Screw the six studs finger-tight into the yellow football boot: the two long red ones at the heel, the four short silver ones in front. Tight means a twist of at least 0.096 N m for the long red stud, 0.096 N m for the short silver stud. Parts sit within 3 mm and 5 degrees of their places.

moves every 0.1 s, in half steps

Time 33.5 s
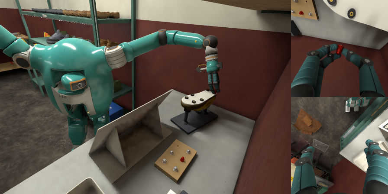C530 R333534359500600500600500508126t500425646i512574647m488574647e303496424 L596584417522588458564520575005t500514644i512488646m488497644e529536492

L552498594492504494500e484526537
L551500593491504492500
L548506583491504492500e488516520
L544510572491502492500e492496509
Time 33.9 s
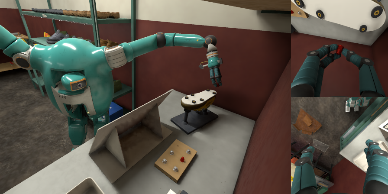C530 R333534359500600500600500508126t500425646i512574647m488574647e303496424 L606584435525584452567522571005t500514644i512488646m488497644e526541499

L536514559492502494500e494480502
L528514549494504492500e496482501
L518514534494502492500e497490503
L510514518496500495500e497494500
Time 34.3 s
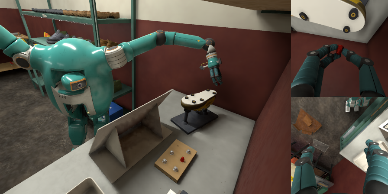C530 R333534359500600500600500508126t500425646i512574647m488574647e303496424 L612588446528579446569522569005t500514644i512488646m488497644e524538499

L504510507497500497500e500496500
L501504502
L500500500500500500500
L500500500
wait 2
